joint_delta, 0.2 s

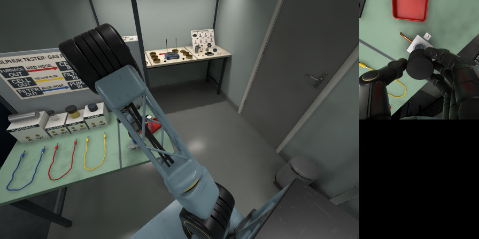R joints -19 35 -25 106 21 44 149, 702 -1 953, 0 0 -100, -97 -25 0, 50, tips 0 -36 175, 30 20 175, 0 38 178, -30 25 177. Torso joints 505. Camera 6 153 1661, 57 -45 -69, -62 -79 0

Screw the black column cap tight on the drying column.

R478504471504523503591486t500530490i500499500m500475494r500490496
